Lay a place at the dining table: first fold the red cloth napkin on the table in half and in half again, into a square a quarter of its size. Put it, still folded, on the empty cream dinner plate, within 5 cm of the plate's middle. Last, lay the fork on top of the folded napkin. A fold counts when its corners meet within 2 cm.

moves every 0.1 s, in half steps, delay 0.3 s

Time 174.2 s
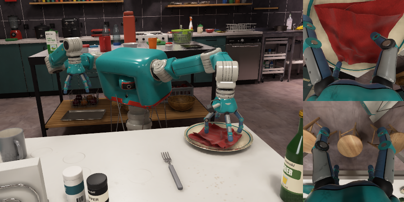C517 R410581560500600499579499438126t500427623i572500623m500572623r428500623e366558609 L565599461501600501400501501101t500557623i596500608m500443623r404500608e569547533

L502506501
L502504501
L501504503
L501504503
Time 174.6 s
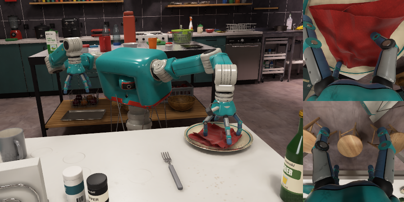C517 R410581559500600499579499438126t500427623i572500623m500572623r428500623e366558609 L564602461501600501400501500101t500557623i596500608m500443623r404500608e569547533

L502504501
hold
hold
hold
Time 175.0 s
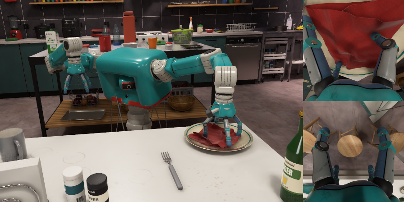C517 R410581560500600499579499438126t500427623i572500623m500572623r428500623e366558609 L564603462501600501400501500101t500557623i596500608m500443623r404500608e569547533

L502502501500500500500m500498500
L502502501501500498500
hold
L500504500
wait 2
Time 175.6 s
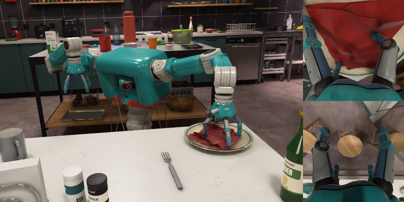C517 R410581560500600499579499438126t500427623i572500623m500572623r428500623e366558609 L564603461502600501400502500101t500558623i596500608m500443623r404500608e569547533

L498504499499496502500t500504499m500493499
L493502495499492504500t500514499m500483499
L491502495501490503500t500516499m500479497
L493502495501492503500t500511500m500480496
L496502499499494502500m500486495
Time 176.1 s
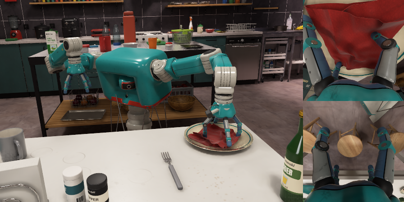C517 R410581560500600499579499438126t500427623i572500623m500572623r428500623e366558609 L563603461501600500400501498105t500560623i596500608m500441623r404500608e569548533

L500500500m500490496
L504494501t500503499
L502484501m500496499
L499470502m500500501
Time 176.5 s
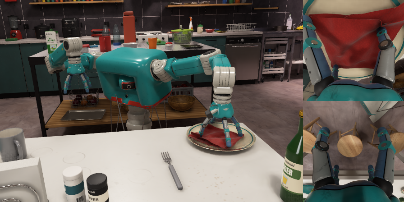C517 R410581560500600499579499438126t500427623i572500623m500572623r428500623e366558609 L562603460500600500400500493126t500572623i596500608m500423622r404500608e569548532

L495462502t500499500m500507503
L483458505500498500500m500509504
L470460508500496500500
L465464509500496500500m500503501
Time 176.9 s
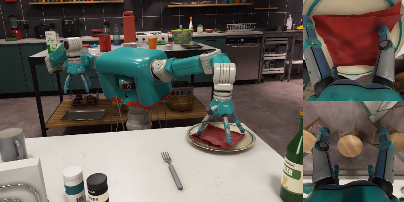C517 R410581559500600499579500438126t500427623i572500623m500572623r428500623e366558609 L561599460500600500400500493126t500574623i596500608m500419620r404500608e569548532

L467470510500496500500
L472476507500496500500m500501500
L479480505498496499500
L488490504
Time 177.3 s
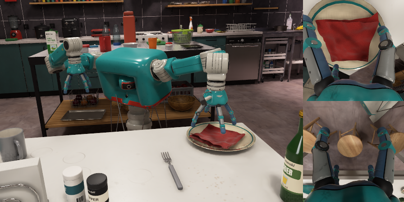C517 R410581560500600499579500438126t500427623i572500623m500572623r428500623e366558609 L555591462500600500400500490126t500573623i596500608m500426623r404500608e568546533

hold
hold
L494504492502500501500t500495500m500504500
L488510481t500487500m500512500
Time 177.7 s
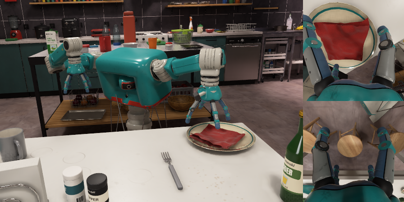C517 R410581560500600499579499438126t500427623i572500623m500572623r428500623e366558609 L551588463500600499401500488126t500573623i596500608m500427623r404500608e568546533

L487512476t500488500m500512500
L490510480t500490500m500511500
L491508484t500493500m500511500
L492506487t500495500m500504500
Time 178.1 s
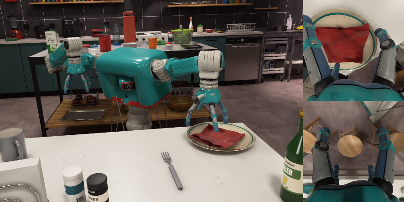C517 R410581559500600499579500438126t500427623i572500623m500572623r428500623e366558609 L549590460500600500401500488115t500564623i596500608m500435624r404500608e566548530

L496502492t500495500m500504500
Lt500498500m500501500
Lt500496501i498500502m500516499r502500502
Lt500501500i500500501m500502500r500500499
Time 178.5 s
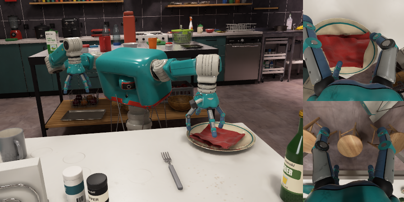C517 R410581559500600499579499438126t500427623i572500623m500572623r428500623e366558609 L547592456500600500401500488096t500555623i596500608m500445623r404500608e562551526

Lt500495500m500507500r501500500
L501498503t500499499m500495500r500500499
L501502503i501500499r497500497
L502506501r497500497
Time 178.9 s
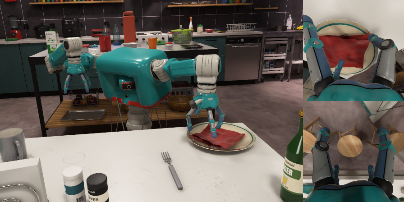C517 R410581559500600499579499438126t500427623i572500623m500572623r428500623e366558609 L547593456500600500401500488086t500552624i596500609m500453623r405500609e561551526

L502508501
L501508503r497500497
L501508503
L502508501
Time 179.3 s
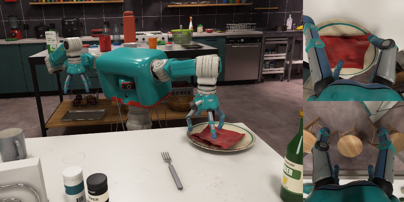C517 R410581559500600499579499438126t500427623i572500623m500572623r428500623e366558609 L547594456500600500401500488088t500551623i595500610m500450623r407500611e562551526

L502508501
L499508502
L499504502
L502502501
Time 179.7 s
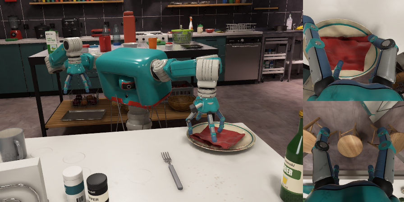C517 R410581559500600499579499438126t500427623i572500623m500572623r428500623e366558609 L547596456500600500401500488088t500551623i595500610m500449623r407500612e562551526

L502500501
L500500500
L499500502
L501500503
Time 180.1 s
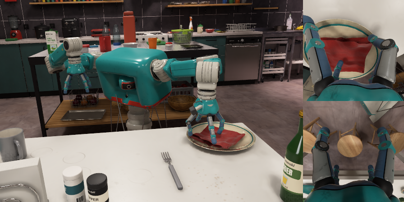C517 R410581559500600499579499438126t500427623i572500623m500572623r428500623e366558609 L548598456500600500401500488088t500551623i595500610m500449623r407500612e563552526

L502500501
hold
L499500502
L501500503
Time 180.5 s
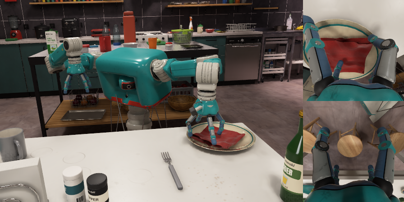C517 R410581560500600499579499438126t500427623i572500623m500572623r428500623e366558609 L547599456500600500401500488088t500551623i595500610m500449623r407500612e563552527

L502500501
L500500500
L499500502
L501498503
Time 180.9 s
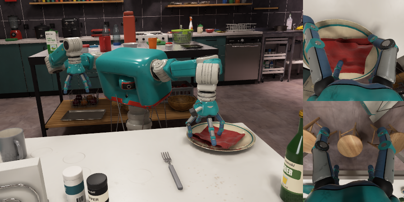C517 R410581560500600499579499438126t500427623i572500623m500572623r428500623e366558609 L548599456500600500401500488088t500551623i595500610m500449623r407500612e563552527

L502496501t500499501
hold
hold
hold
hold
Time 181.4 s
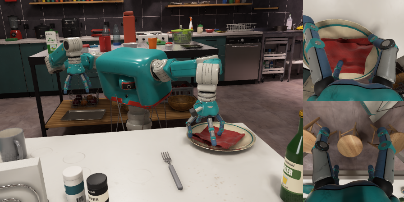C517 R410581559500600499579499438126t500427623i572500623m500572623r428500623e366558609 L547599456500600500401500488088t500551623i595500610m500449623r407500612e563552527

L500498506
L500500511
L502500511
L500498511
L499498508
L500498506t500500499
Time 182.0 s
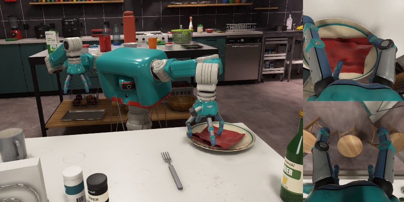C517 R410581560500600499579499438126t500427623i572500623m500572623r428500623e366558609 L547599457500600500401500488088t500551624i595500610m500449623r407500612e564551527

L501494504t500501499
L501488503
L503478499
L503472497
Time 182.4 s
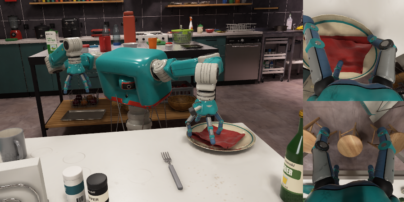C517 R410581560500600499579499438126t500427623i572500623m500572623r428500623e366558609 L547599459500600500401500488087t500550623i595500610m500449623r407500612e565550529

L506468496
L508466496
L505478498
hold
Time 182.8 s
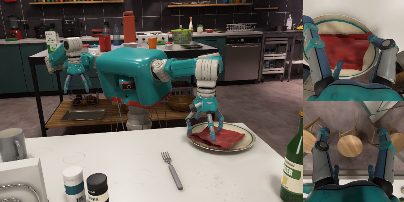C517 R410581559500600499579500438126t500427623i572500623m500572623r428500623e366558609 L547596458500600500401500488088t500551623i595500610m500449623r407500612e565550528

L502496501
hold
hold
hold
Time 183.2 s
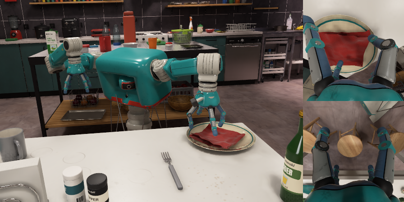C517 R410581559500600499579500438126t500427623i572500623m500572623r428500623e366558609 L548592458500600500401500488088t500551623i595500610m500449623r407500612e563550527

L466498482497500501500t500492501m500508500
L432498464494498500500t500488501m500512500
L420498457494496498500t500490500m500512500
L421496460492496499500t500490500m500512500
L423500458492496499500t500488500m500512500
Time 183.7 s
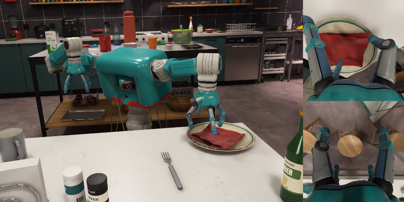C517 R410581560500600499579500438126t500427623i572500623m500572623r428500623e366558609 L546591456500600499401500488085t500549623i595500610m500450623r407500612e561551526

L428504458492496497500t500496500m500503500
L435508461494496498500t500489497i500500499m500516496r498500498
L448512467494496500500t500496500i501500499m500504500r496500497
L461516472t500490497i501500499m500513496r497500497
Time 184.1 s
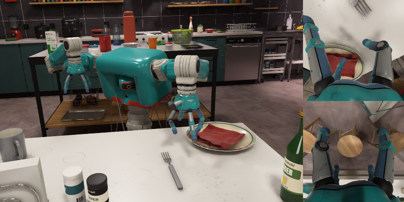C517 R410581560500600499579500438126t500427623i572500623m500572623r428500623e366558609 L528592446501600494401500485056t500535624i595500610m500465623r407500612e547554517

L468514476496500501500t500480491i499500500m500527487r499500499
L475512481t500502501i503500497m500497501r497500497
L482508485496498499500i503500497r497500497
L490502492t500512505i502500498r494500495
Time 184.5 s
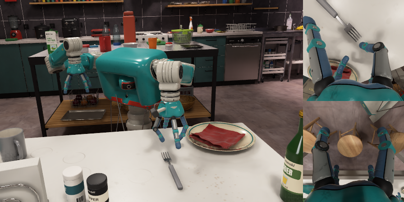C517 R410581560500600499579500438126t500427623i572500623m500572623r428500623e366558609 L516595438501600490401500483038t500526622i593500611m500475622r407500611e531556512

Li502500498
Li502500498r497500497
Lr498500498
L500500500
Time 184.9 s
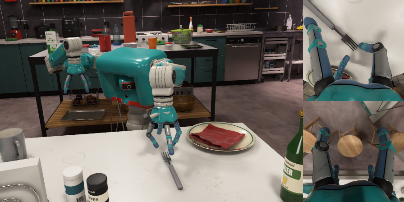C517 R410581559500600499579499438126t500427623i572500623m500572623r428500623e366558609 L511597434502599488402500482040t500527623i591500613m500474622r406500611e523556511

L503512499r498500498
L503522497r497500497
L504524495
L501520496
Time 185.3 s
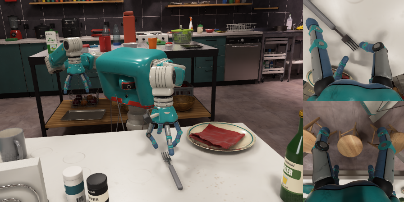C517 R410581559500600499579499438126t500427623i572500623m500572623r428500623e366558609 L511598434502599488402500482042t500528623i590500614m500472623r406500610e523556511

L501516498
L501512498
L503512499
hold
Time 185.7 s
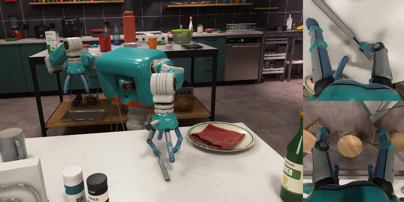C517 R410581559500600499579499438126t500427623i572500623m500572623r428500623e366558609 L512603433502599488402500482042t500528623i590500614m500472623r406500610e522558511

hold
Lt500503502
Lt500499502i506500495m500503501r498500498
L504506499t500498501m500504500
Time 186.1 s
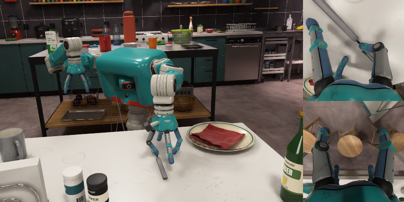C517 R410581560500600499579499438126t500427623i572500623m500572623r428500623e366558609 L511603433501599487402498482040t500526622i590500614m500472623r406500610e521559511

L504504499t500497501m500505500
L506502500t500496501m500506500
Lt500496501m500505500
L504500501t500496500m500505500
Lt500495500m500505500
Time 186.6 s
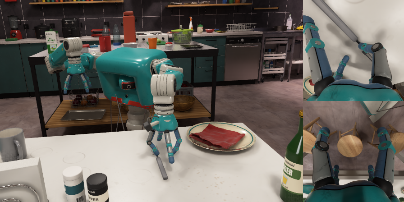C517 R410581560500600499579499438126t500427623i572500623m500572623r428500623e366558609 L511603433501599488402498482035t500524623i595500610m500475623r406500611e521559511

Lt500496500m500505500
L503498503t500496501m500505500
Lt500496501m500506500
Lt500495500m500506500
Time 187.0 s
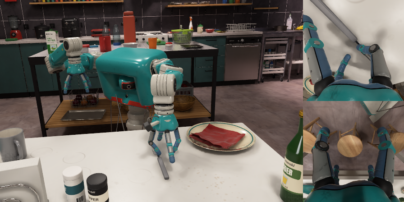C517 R410581560500600499579499438126t500427623i572500623m500572623r428500623e366558609 L512603433501599488402499482023t500518623i596500609m500481623r406500611e521558511

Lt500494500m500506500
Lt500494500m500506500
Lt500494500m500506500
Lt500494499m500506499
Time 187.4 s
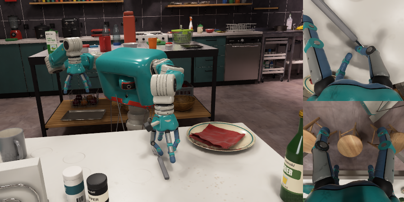C517 R410581560500600499579499438126t500427623i572500623m500572623r428500623e366558609 L512603433502599488402500482012t500513624i596500609m500487624r406500611e522559511

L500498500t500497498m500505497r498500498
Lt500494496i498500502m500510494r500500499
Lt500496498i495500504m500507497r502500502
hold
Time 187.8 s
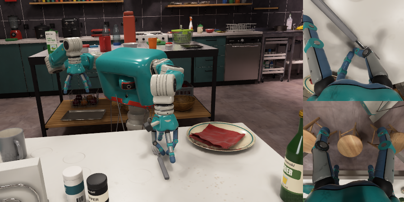C517 R410581559500600499579499438126t500427623i572500623m500572623r428500623e366558609 L512603433502599488402500482000t500506624i596500609m500493624r406500611e522559511

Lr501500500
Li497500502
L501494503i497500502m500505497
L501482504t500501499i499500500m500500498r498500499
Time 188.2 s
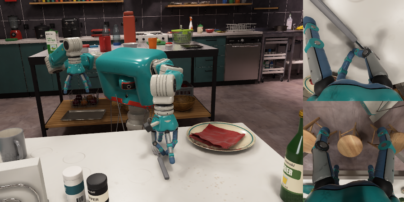C517 R410581559500600499579500438126t500427623i572500623m500572623r428500623e366558609 L512603433502599488402500482000t500505623i592500612m500495623r409500613e521558511

L497472508t500509500i504500497m500491500r496500498
L485478505500502500500t500514500i507500495m500486500r495500496
L474492502m500487501
L473504497500502500500t500507500i503500497r497500497
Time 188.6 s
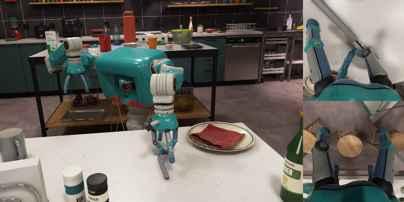C517 R410581559500600499579500438126t500427623i572500623m500572623r428500623e366558609 L512602433502599488402500482000t500505623i589500614m500495623r409500613e522558511

L484512497r497500497e429494503
L494520498i501500499m500498500e444502502
L496522499i502500498r498500498
L503514497i502500498
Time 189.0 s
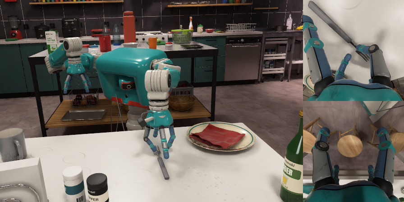C517 R410581559500600499579499438126t500427623i572500623m500572623r428500623e366558609 L507600433502599488401500483023t500519623i596500609m500482623r406500611e517557511

Li503500497
Lr498500498
hold
L501498503t500496500i503500497m500504500r497500497
